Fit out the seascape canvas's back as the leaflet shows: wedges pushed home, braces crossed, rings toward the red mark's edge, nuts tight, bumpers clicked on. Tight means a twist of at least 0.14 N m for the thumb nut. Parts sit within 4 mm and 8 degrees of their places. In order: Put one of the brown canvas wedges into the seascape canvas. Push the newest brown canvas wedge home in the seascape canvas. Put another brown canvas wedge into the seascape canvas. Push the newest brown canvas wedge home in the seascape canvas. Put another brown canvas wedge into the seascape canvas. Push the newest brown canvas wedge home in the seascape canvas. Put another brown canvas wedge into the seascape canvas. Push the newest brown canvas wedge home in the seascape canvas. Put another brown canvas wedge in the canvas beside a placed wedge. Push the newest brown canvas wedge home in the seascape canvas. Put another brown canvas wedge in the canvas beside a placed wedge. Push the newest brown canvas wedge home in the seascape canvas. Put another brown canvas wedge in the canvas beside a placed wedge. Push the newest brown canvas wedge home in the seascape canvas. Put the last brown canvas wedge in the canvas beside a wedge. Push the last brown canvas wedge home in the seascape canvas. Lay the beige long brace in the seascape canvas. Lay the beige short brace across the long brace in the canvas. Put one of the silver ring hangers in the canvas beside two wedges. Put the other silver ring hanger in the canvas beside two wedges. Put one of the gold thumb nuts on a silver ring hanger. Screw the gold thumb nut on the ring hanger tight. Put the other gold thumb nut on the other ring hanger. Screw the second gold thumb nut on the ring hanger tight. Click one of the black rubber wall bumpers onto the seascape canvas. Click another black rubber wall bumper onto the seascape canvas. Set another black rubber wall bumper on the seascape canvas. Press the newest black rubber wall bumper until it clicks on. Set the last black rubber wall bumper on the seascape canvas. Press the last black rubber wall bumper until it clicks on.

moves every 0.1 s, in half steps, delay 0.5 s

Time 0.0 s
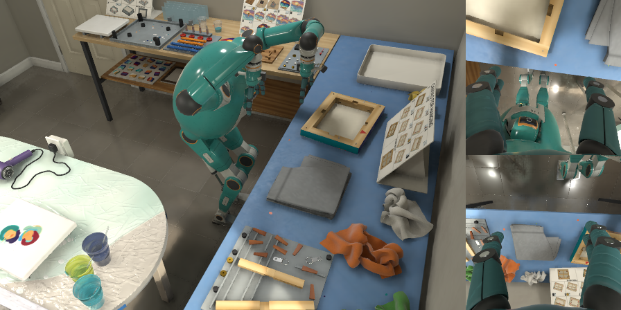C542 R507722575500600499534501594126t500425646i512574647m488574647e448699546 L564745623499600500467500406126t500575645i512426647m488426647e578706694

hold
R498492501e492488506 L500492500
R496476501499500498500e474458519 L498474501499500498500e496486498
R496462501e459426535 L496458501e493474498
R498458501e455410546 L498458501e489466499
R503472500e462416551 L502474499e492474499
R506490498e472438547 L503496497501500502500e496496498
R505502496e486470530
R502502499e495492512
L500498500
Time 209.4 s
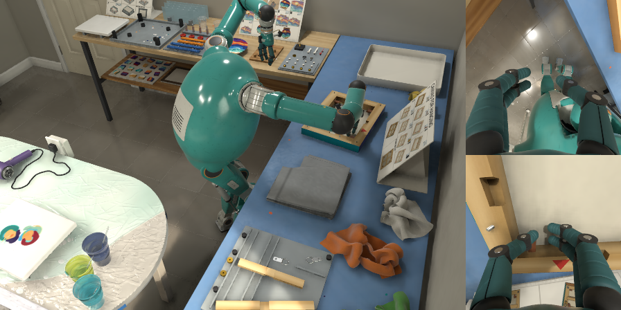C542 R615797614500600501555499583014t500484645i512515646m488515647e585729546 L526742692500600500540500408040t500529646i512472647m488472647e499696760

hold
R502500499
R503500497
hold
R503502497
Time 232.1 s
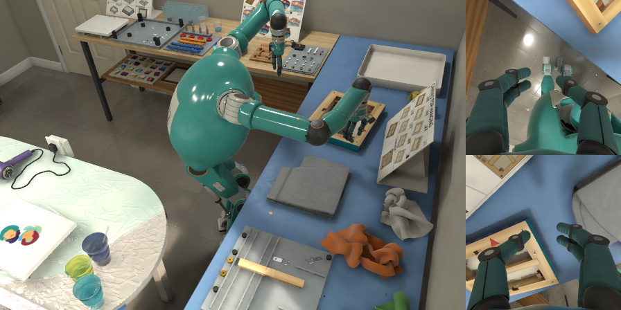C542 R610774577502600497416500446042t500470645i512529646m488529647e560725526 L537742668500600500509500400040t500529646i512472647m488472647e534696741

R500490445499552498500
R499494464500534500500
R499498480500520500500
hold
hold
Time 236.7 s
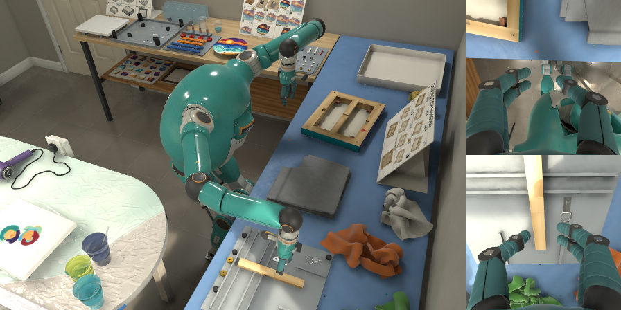C542 R523786433495600503538499592042t500470645i512529646m488529647e460725466 L542742606500600500456500410040t500529646i512472647m488472647e577696671

hold
hold
R501500502
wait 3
R500514500
R500528500
R500538500
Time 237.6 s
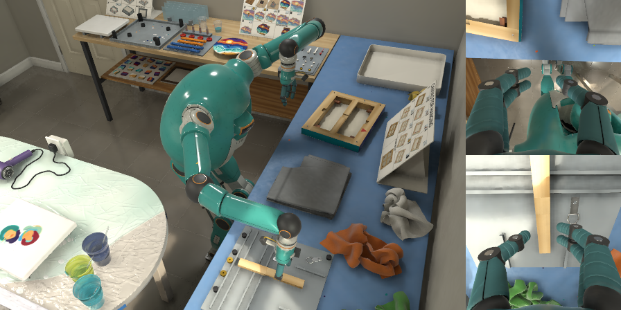C542 R522788432495600502538500593042t500470645i512529646m488529647e460726466 L542742606500600500456500410040t500529646i512472647m488472647e577696671

R500540500
R499534498
R499524498
R500514500
R500508500
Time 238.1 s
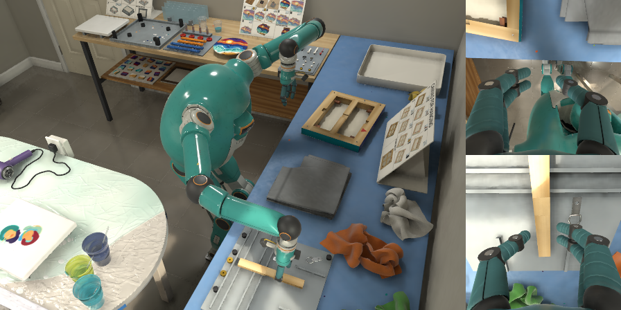C542 R522792432495600503538500593042t500470645i512529646m488529647e460727466 L542742606500600500456500410040t500529646i512472647m488472647e577696671

hold
R500502500
Rm500499500
hold
Rt500504500i500496500m500496500
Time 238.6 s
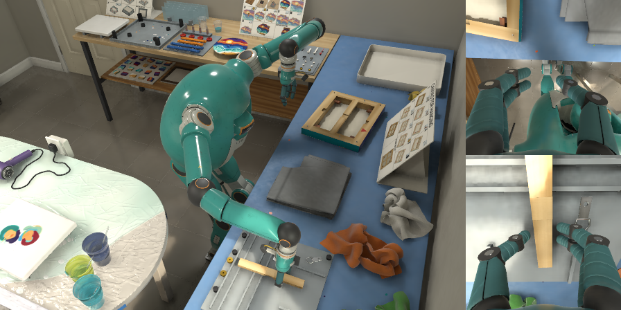C542 R522799432495600503538499593042t500470645i512529646m488529647e460730466 L542742606500600500456500410040t500529646i512472647m488472647e577696671

Ri500495500m500495500
Rt500504500m500495500
Rt500504500i500495500m500495500
Rt500504500i500496500m500495500
Rt500504500i500496500m500495500
Rt500504500i500496500m500495500
Rt500504500i500495500m500495500
Rt500499500i500501500m500495500
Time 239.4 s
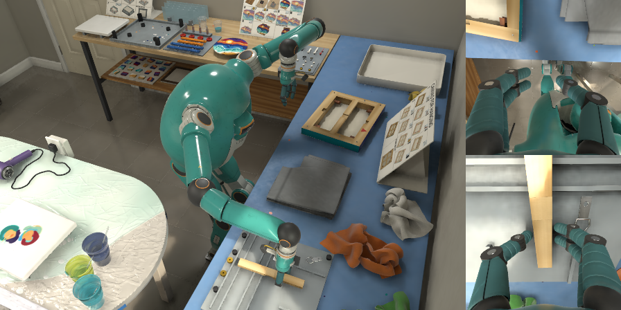C542 R522799432495600503538499593033t500474645i512524646m488526647e460730466 L542742606500600500456500410040t500529646i512472647m488472647e577696671

Rt500503499i500497499m500497499
Rt500511496i500492497m500493497
Rt500519493i500486496m500488496
R500500500t500520492i500485495m500486495
hold
Ri500485495
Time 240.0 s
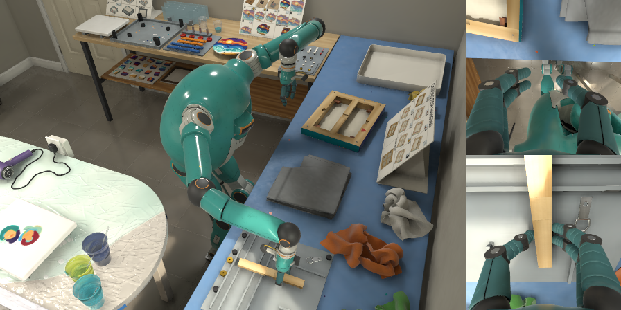C542 R522799432495600503538499593026t500478646i512521647m488521647e460730466 L542742606500600500456500410040t500529646i512472647m488472647e577696671

hold
R500496500
R503490500
R503474503500498500500
R504458507502496499500
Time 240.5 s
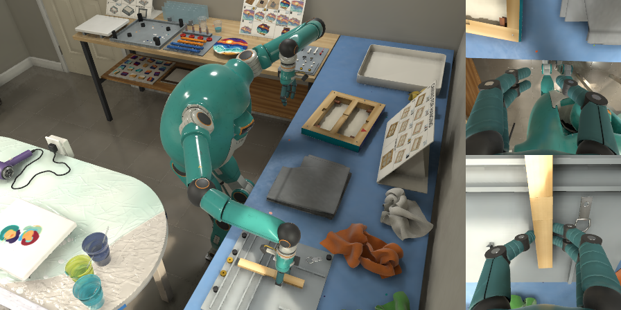C542 R522799432495600503538499593022t500480645i512520646m488520646e460730466 L542742606500600500456500410040t500529646i512472647m488472647e577696671

R511450522502488499500
R518450540500478500500
R526458562502466499500
R535468578503458500500
R538478588503452500500
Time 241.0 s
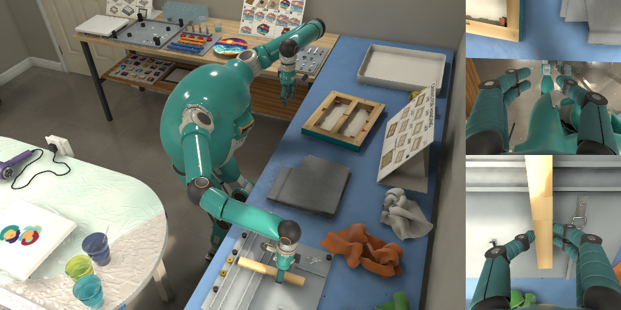C542 R523795432495600503537499593022t500480645i512520646m488520646e460729466 L542742606500600500456500410040t500529646i512472647m488472647e577696671

R542482593504450499500
R544484594504448499500
R543484597503448500500
R542484596504448502500
R542482593504448502500
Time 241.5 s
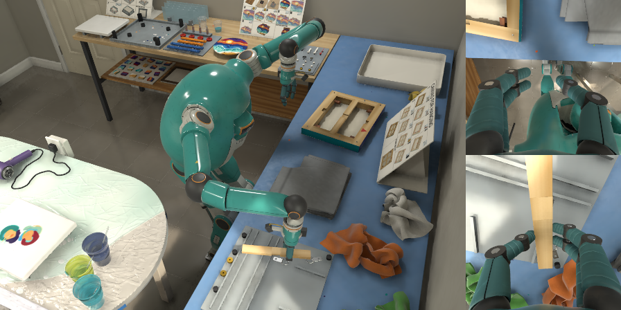C542 R529784448495600502508498600022t500480645i512520646m488520646e460724466 L542742606500600500456500410040t500529646i512472647m488472647e577696671

R542484596503448500500
R542484596503450500500
R542484596504448502500
R542484596504448502500e572498528
R542484596504448502500e570484532
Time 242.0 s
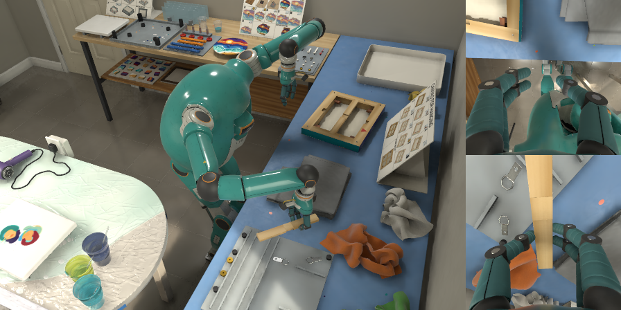C542 R541779475494600502459496591022t500480645i512520646m488520646e468726467 L542742606500600500456500410040t500529646i512472647m488472647e577696671

R542482596501448502500e572476538
R544482594501450502500e572480544
R541484594503450503500e570474548
R537484584501454502500e562474547
R531488571501462502500
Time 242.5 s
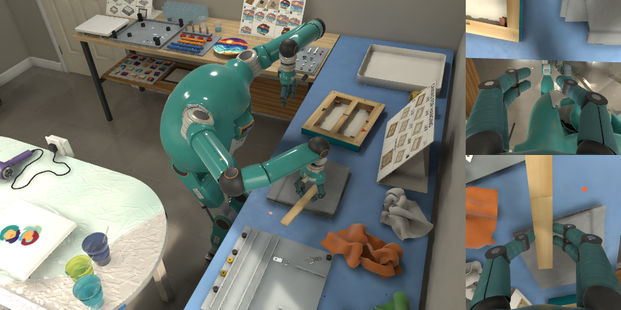C542 R552775501492600501420493560022t500480645i512520646m488520646e486727473 L542742606500600500456500410040t500529646i512472647m488472647e577696671

R523490551503472500500
R513494531502482499500e521488522
R506496513e509486511
hold
R500502500
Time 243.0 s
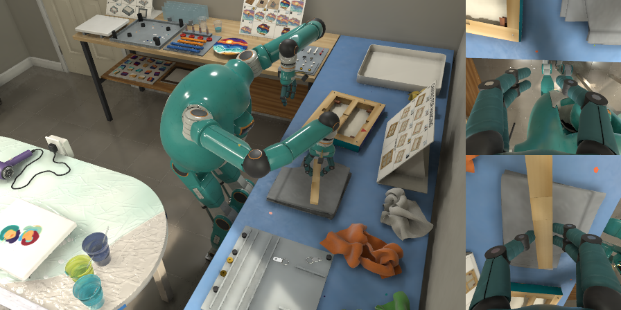C542 R563770526490600498402491517022t500480645i512520646m488520646e505720485 L542742606500600500456500410040t500529646i512472647m488472647e577696671

R500500500500500500500
hold
R500500500 B501503505
B502509514
B503516523
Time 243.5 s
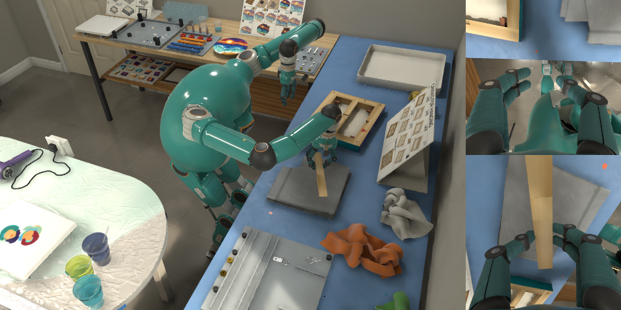C542 R565769532491600498401491506022t500480645i512520646m488520646e510718491 L542742606500600500456500410040t500529646i512472647m488472647e577696671

B504521531
B504526539
B505530545
B506532549
B506534552
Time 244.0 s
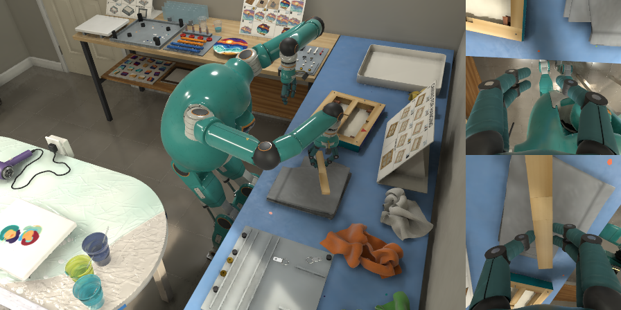C542 R569769537491600498400491503022t500480645i512520646m488520646e514718493 L543742610500600500458500409040t500529646i512472647m488472647e577696674

B505535552
B505534551
B505531547
B505528543
B504523536
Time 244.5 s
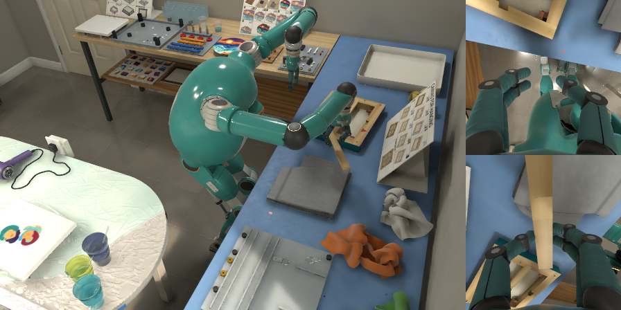C542 R588769569491600496401491486022t500480645i512520646m488520646e539718515 L551742637500600500474500403040t500529646i512472647m488472647e574696704

B504518529
B503513520
B501507510
hold
hold
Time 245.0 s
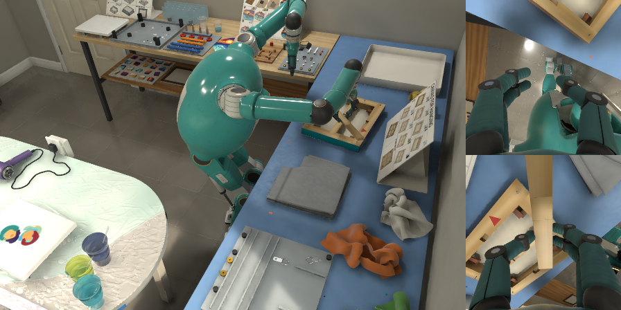C542 R603769608492600494406490469022t500480645i512520646m488520646e565718547 L554742669500600500492500400040t500529646i512472647m488472647e563696739

hold
hold
hold
hold
hold
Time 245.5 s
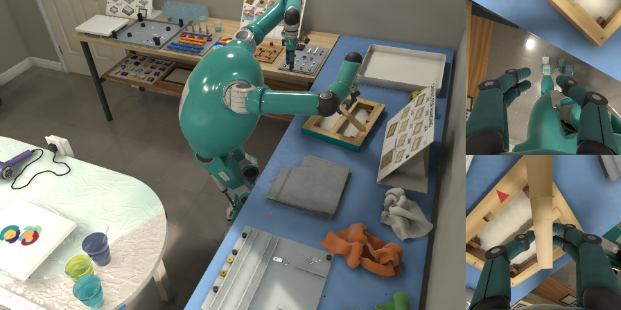C542 R605769619492600494407491464022t500480645i512520646m488520646e572718559 L553742677500600500497500400040t500529646i512472647m488472647e558696750

R499502508498490501500
R501504520500480503500
R501508538500464506500
R503512553497450508500e515486561
R502518564495442510500e515486576
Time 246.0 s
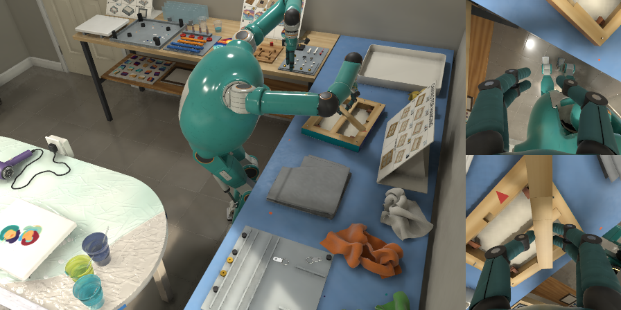C542 R605769619492600494407491464022t500480645i512520646m488520646e572718558 L553742677500600500497500400040t500529646i512472647m488472647e558696750

R502524570495444507500
R502536567495456504500
R502542561497472503500
R502544551498486501500
R501542541
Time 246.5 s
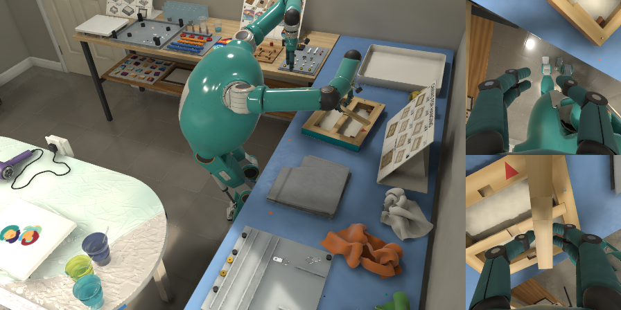C542 R605772628490599489424485437022t500480645i512520646m488520646e575718567 L553742677500600500497500400040t500529646i512472647m488472647e558696750

R501530528
R501518517502500499500
R501508507
hold
R500500500
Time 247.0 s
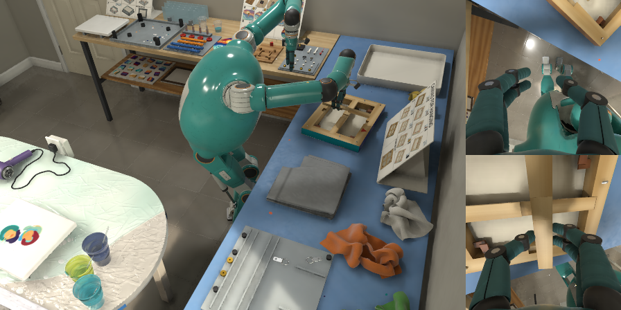C542 R606782645490598483447480418022t500480645i512520646m488520646e577722588 L553742677500600500497500400040t500529646i512472647m488472647e558696750

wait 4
R499500498
hold
hold
hold
R502512499499500498500
R503522497
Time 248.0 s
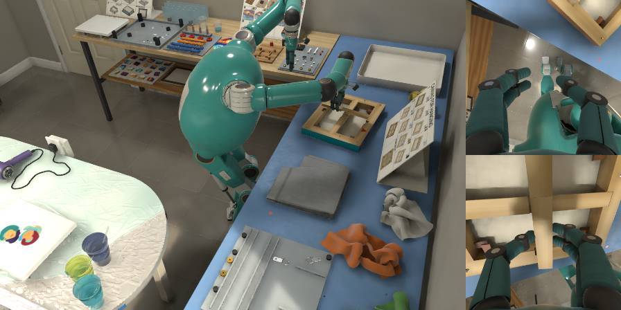C542 R606786648490598484447481418022t500480645i512520646m488520646e577724592 L553742677500600500497500400040t500529646i512472647m488472647e558696750

R504528499497500497500
R503528500497500497500
R500520503
R498510504
R498504504
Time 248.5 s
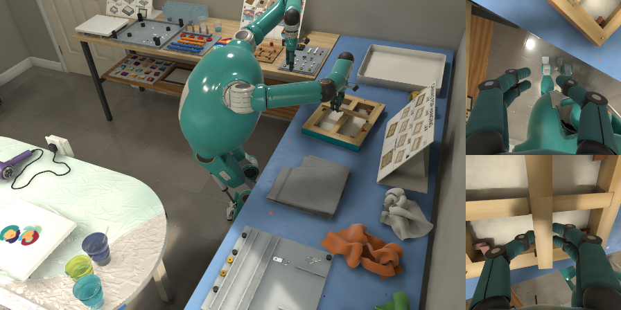C542 R606788648491598483446481418022t500480645i512520646m488520646e577725592 L553742677500600500497500400040t500529646i512472647m488472647e558696750

R500504506503500503500
R502504506506500500500
R501504504510500497500
R500506500518500490500
R499508498522500486500
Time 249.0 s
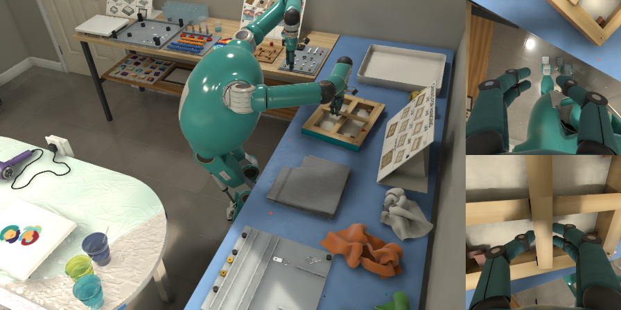C542 R606793648492598482446481418022t500480645i512520646m488520646e577728593 L553742677500600500497500400040t500529646i512472647m488472647e558696750

R499508498517500489500t500517494i500483494m500485495
R499510498510500494500
R500508500
R500506500
R500504500
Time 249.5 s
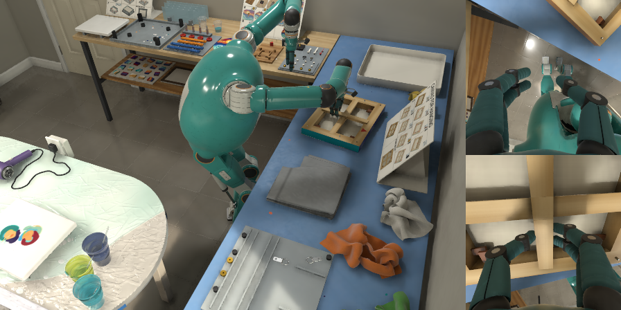C542 R606794649496600492446491417022t500481645i512520647m488520646e577729588 L553742677500600500497500400040t500529646i512472647m488472647e558696750

hold
hold
Rt500509497i500491497m500492498
Rt500501500i500499500m500499500
Rt500498500i500501500m500501500
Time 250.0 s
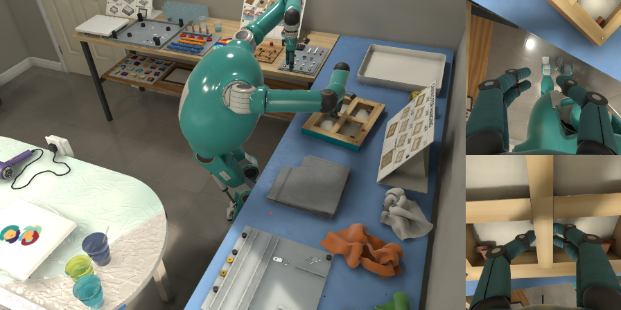C542 R606796649500600499445499416024t500480645i512521647m488521647e577730581 L553742677500600500497500400040t500529646i512472647m488472647e558696750

Rt500497500i500503500m500503500
Rt500496500i500503500m500504500
Rt500492500i500507500m500508500
Rm500505500
Rt500495500
Rm500501500
Rt500499500
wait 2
R500496500
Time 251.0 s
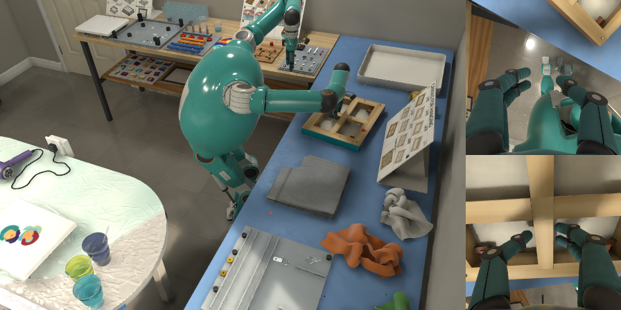C542 R606796649500600499445499416038t500472645i512527647m488528647e577731581 L553742677500600500497500400040t500529646i512472647m488472647e558696750

R500490500
R502478499
R500464494
R502452480500498500500
R502450459500494500500
R502458438500490500500
R502468416500486500500
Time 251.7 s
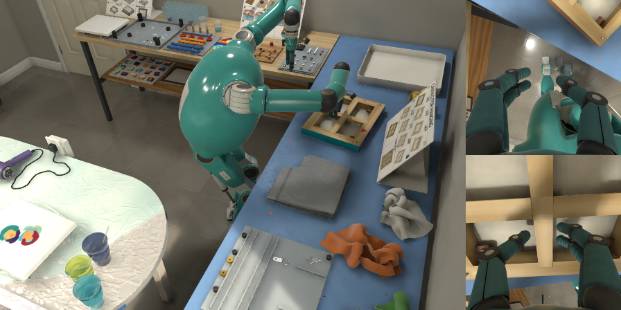C542 R606795649500600499445499416042t500470645i512529647m488529647e577730581 L553742677500600500497500400040t500529646i512472647m488472647e558696750

R503478402501484502500
R504486397500484503500
R504486394498484501500
R504486394500484500500
R504486394501484502500
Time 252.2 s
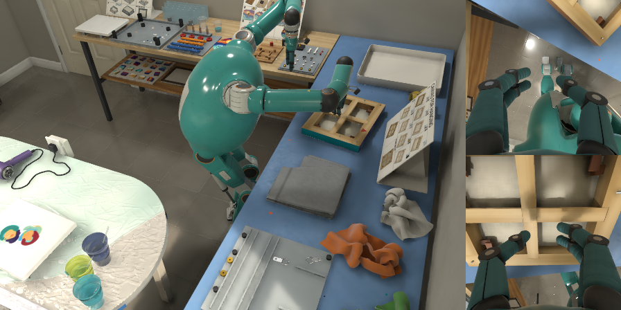C542 R607783638501600499450500413042t500470645i512529647m488529647e576724572 L553742677500600500497500400040t500529646i512472647m488472647e558696750

R504486394500484503500
R504486394498484501500
R505486395500484500500
R504486394500484500500e455484447
R504484394500484500500e454484452
